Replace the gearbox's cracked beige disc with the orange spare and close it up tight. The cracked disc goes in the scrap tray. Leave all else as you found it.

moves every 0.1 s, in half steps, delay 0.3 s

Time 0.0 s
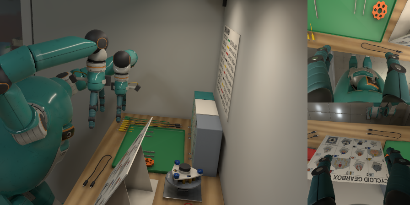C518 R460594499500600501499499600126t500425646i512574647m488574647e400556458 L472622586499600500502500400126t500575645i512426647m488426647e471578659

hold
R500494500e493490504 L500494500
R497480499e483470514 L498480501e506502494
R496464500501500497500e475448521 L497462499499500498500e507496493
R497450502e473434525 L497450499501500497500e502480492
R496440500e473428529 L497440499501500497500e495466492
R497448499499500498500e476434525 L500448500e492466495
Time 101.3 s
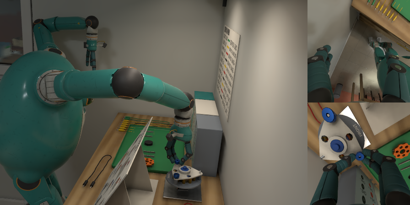C518 R533648532500600500409500542012t500485645i512515646m488514646e485561482 L421597693499600500535500406126t500575645i512426647m488426647e349551709

R499498502500388500500
R499498502500386500500
R498500500500386500500e500500500
R498500500500388500500
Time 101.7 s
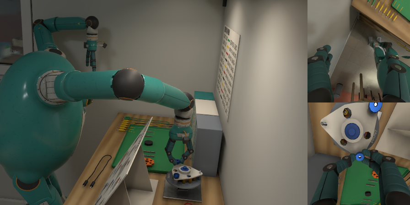C518 R533648533500600500408500460012t500486645i512515646m488514646e485562482 L421597693499600500535500406126t500575645i512426647m488426647e349552709

R498500500500388500500
R498500499500388500500
R498500499500386500500e497500497
R498498499500386500500
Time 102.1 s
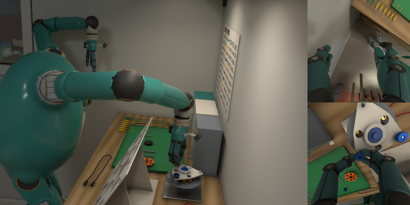C518 R532648533500600500470500405012t500486645i512515646m488514646e485563481 L421597694499600500535500406126t500575645i512426647m488426647e349552709

R498498499500394500500
R500500498500436500500
R500500498500476500500
hold
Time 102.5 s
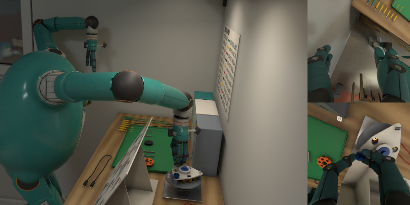C518 R532648533500600500550500413012t500485645i512515646m488514646e484564481 L421597693499600500535500406126t500575645i512426647m488426647e349552709

hold
R500500500500504500500t500508497i500494498m500495498
R500500500500516500500t500503499i500498499m500498499
R500500500500552500500t500499500i500501500m500501500
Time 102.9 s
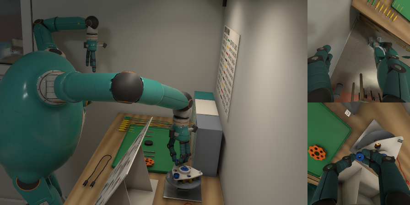C518 R532648533500600500559500419012t500485645i512515646m488514646e484564480 L421597693499600500535500406126t500575645i512426647m488426647e349552709

R502500501500592500500t500498500i500502500m500502500e501492504
R502500501500610500500t500497500i500504500m500503500
R502500501500614500500t500497500i500504500m500503500
R502500500500614500500
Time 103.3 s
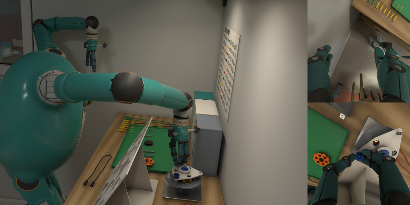C518 R532648533500600500525500403015t500483646i512516646m488515646e485563481 L421597693499600500535500406126t500575645i512426647m488426647e349552709

R502500500500614498500t500498500i500501500m500502500e500496502
R502500500500614498500t500498500m500502500
R502500500502614500500
R501500498502614500500e498492500
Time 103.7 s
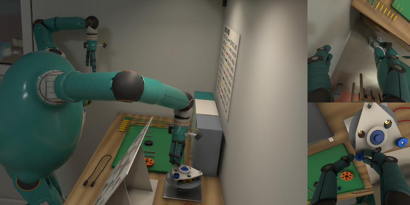C518 R532648533500600499443499418021t500481646i512520646m488518646e485563481 L421597693499600500535500406126t500575645i512426647m488426647e349552709

R501500498500614500500
R500500500500614500500
R500500498500612500500
R499500496500612500500e499490502
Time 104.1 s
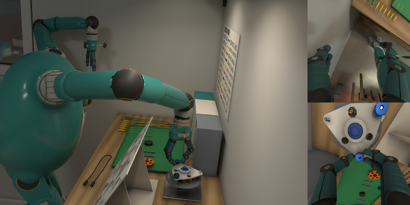C518 R533648532500600500401500490023t500479646i512520646m488520646e485561482 L421597693499600500535500406126t500575645i512426647m488426647e349552709

R499500496500614500500
R500498500500614500500
R500500498500606500500
R500500500500566500500
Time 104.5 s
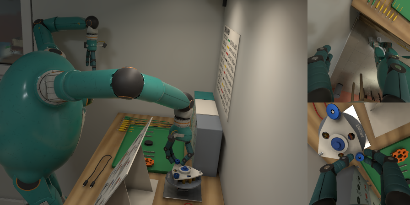C518 R533648532500600500427500568023t500479646i512520646m488520646e484560482 L421597693499600500535500406126t500575645i512426647m488426647e349551709

R500500500500524500500
R500500500500504500500
hold
Rt500504500i500497500m500496500
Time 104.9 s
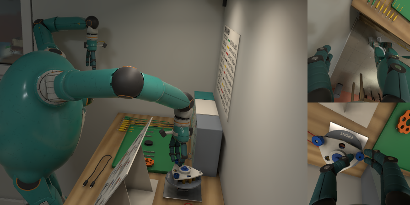C518 R533648532500600500469500595023t500479646i512520646m488520646e484560482 L421597693499600500535500406126t500575645i512426647m488426647e349551709

R500500500500496500500t500505500i500491500
R500500500500494500500t500505500i500494500m500496500
R500500500500492500500t500505500m500496500
R500500500500484500500t500505500i500502500m500496500
R500500500500448500500t500500499m500495500
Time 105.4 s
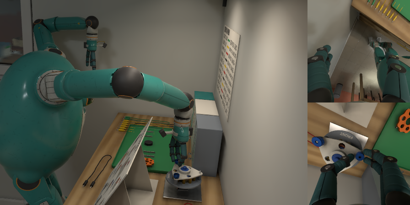C518 R533648532500600500468500595017t500483646i512516647m488517646e484560482 L421597693499600500535500406126t500575645i512426647m488426647e349551709

R500500502500410500500t500503498i500496499m500499499
R500500502500392500500t500507497i500493498m500496498e503500503
R500500502500388500500t500510497i500491498m500496498
R500500502500388500500t500510497m500495498
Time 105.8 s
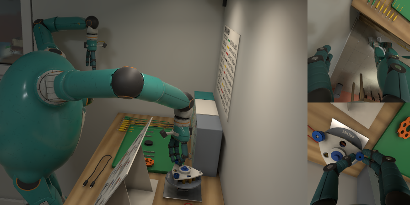C518 R533648532500600500443500582015t500484646i512517647m488514647e484561482 L421597693499600500535500406126t500575645i512426647m488426647e349551709

R500500502500388500500t500511496i500492498m500494498
R499500502500386500500i500492497m500493498
R499500502498386500500e502502501
R498500500498388500500i500491497
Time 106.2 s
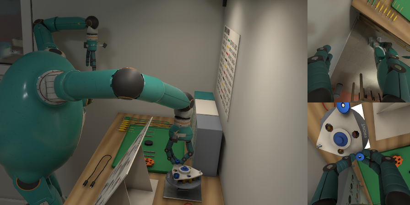C518 R533648532500600500401500512012t500485645i512515647m488514646e485562481 L421597693499600500535500406126t500575645i512426647m488426647e349552709

R498500500500388500500
R498500500500386500500e497500497
R498500500500388500500
R498498500500396500500
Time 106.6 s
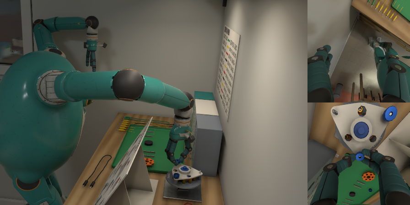C518 R533648533500600499425500434012t500486645i512515647m488514646e485563481 L421597694499600500535500406126t500575645i512426647m488426647e349552709

R498498499500404500500
R498496499500406500500e498496499
R498496499500408500500
R500494498500424500500
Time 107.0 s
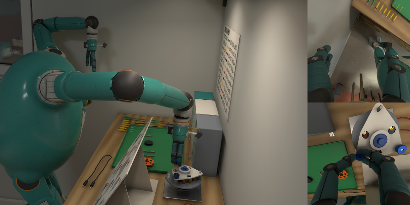C518 R532648533500600500496500400012t500486645i512515647m488514646e484563481 L421597693499600500535500406126t500575645i512426647m488426647e349552709

R500494498500444500500
R500498500500468502500
R500500500
hold
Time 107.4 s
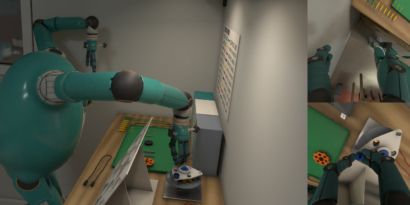C518 R532647533501600500554500416012t500486645i512515647m488514646e484563480 L421597693499600500535500406126t500575645i512426647m488426647e349552709

hold
R500480502
R500462508500504500500
R492458527500518498500
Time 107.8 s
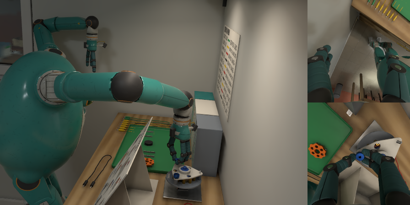C518 R532647533500600500562500422012t500486645i512515647m488514646e484563480 L421597693499600500535500406126t500575645i512426647m488426647e349552709

R480464546500534500500
R460474565500554500500
R438486576500572500500e514482525
R424500578500580500500e518484531
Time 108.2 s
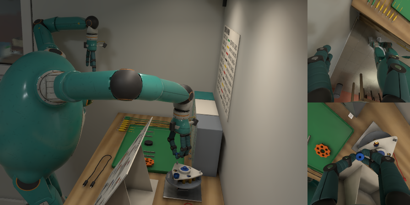C518 R530639537500600500554500416012t500486645i512515647m488514646e484561481 L421597693499600500535500406126t500575645i512426647m488426647e349552709

R419512575500582500500e520488534
R416524569500582500500
R415530565500584500500
R415542557500582500500
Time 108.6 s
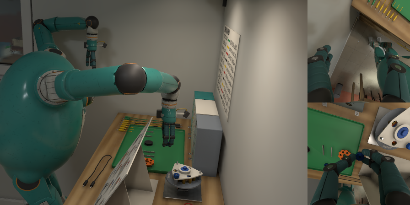C518 R516637553500600500504500400012t500486645i512515647m488514646e488558488 L421597693499600500535500406126t500575645i512426647m488426647e349552709

R417550550502580500500
R419560542502580500500e533520552
R424572528502578500500e531530552
R440576514502566500500e526542541
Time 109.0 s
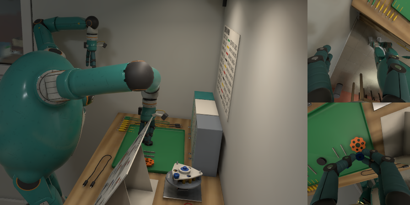C518 R498645566501600499447499415012t500486645i512515647m488514646e495559498 L421597693499600500535500406126t500575645i512426647m488426647e350551709

R461568501502550500500
R480556492500532502500
R493536496500514502500
R500522498500504500500
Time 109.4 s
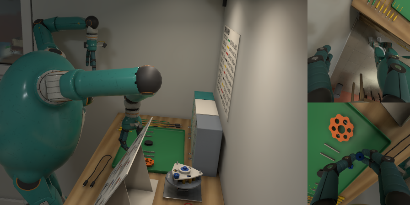C518 R483660571500600500412500453012t500486645i512515647m488514646e500568508 L421597694499600500535500406126t500575645i512426647m488426647e349551709

R502510500
hold
hold
hold
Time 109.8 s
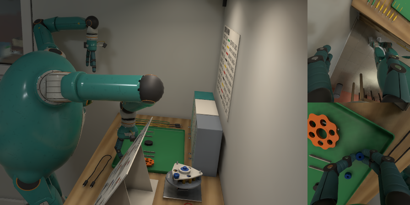C518 R481667570500600500407500463012t500486645i512515647m488514646e501572508 L421597693499600500535500406126t500575645i512426647m488426647e349551709

Rt500508497i500493498m500494498
Rt500503499i500497499m500498499
Rt500499500i500501500m500501500
R500500500t500498500i500502500m500502500
Rt500497500i500503500m500503500
Rt500496500i500504500m500504500
Rt500492500i500508500m500508500
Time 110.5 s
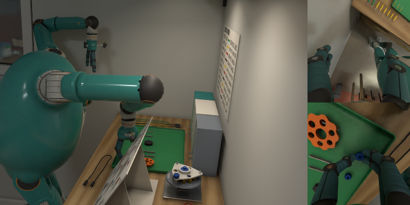C518 R481667570500600500407500463014t500484646i512516647m488515647e501572508 L421597693499600500535500406126t500575645i512426647m488426647e349551709

Rm500506500
Rt500496500i500504500
hold
hold
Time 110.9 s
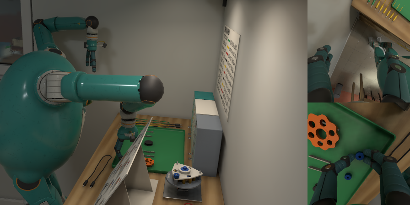C518 R481667570500600500407500463025t500479646i512521647m488520647e501572508 L421597693499600500535500406126t500575645i512426647m488426647e349551709

hold
R500498500
R500488500
R502472501
R512446505500508500500
R525422509500520500500e486448485
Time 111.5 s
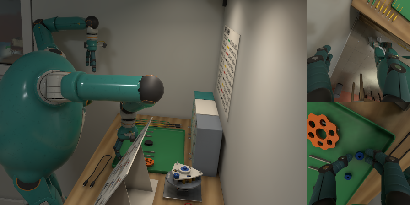C518 R481666570500600500407500463030t500476646i512524647m488523647e501571508 L421597693499600500535500406126t500575645i512426647m488426647e349551709

R540406505500530500500e478438476
R555398497500536500500e471442466
R566398482500544500500e465450455
R572408467500550500500
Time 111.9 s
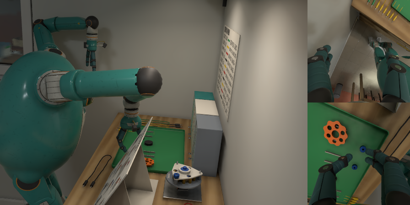C518 R486651572500600500403500475030t500476646i512524647m488523647e498561504 L421598693499600500535500406126t500575645i512426647m488426647e350552709

R579420451500558500500
R582434438500562502500
R583450427500566500500
R583462417500570500500
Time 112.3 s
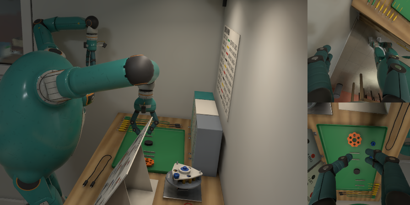C518 R502630565500600500401500513030t500476646i512524647m488523647e490553493 L421597693499600500535500406126t500575645i512426647m488426647e349551709

R579478407500574500500
R573492401500574498500e473502465
R566508396498574499500
R555522395500572500500
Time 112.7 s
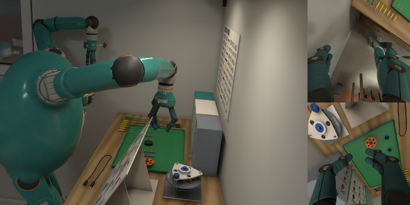C518 R521622547499600501421499561030t500476646i512524647m488523647e482553483 L421597693499600500535500406126t500575645i512426647m488426647e349551709

R541542394500568500500
R525556396498560499500
R504568413498546499500
R486570431500530498500
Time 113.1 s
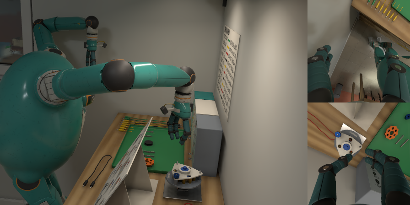C518 R533626524499600501464499593030t500476646i512524647m488523647e477556476 L421597693499600500535500406126t500575645i512426647m488426647e349552709

R479558456500516500500
R482540475500508500500
R490522492
hold
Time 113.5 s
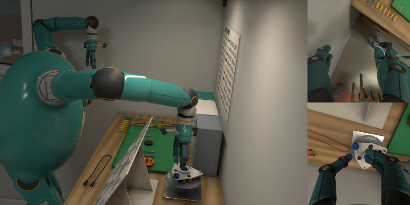C518 R531640508500600500489500599030t500476646i512524647m488523647e471560469 L421597693499600500535500406126t500575645i512426647m488426647e349552709

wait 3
R500500500
hold
hold
R500500500500486500500
R500498500500474500500
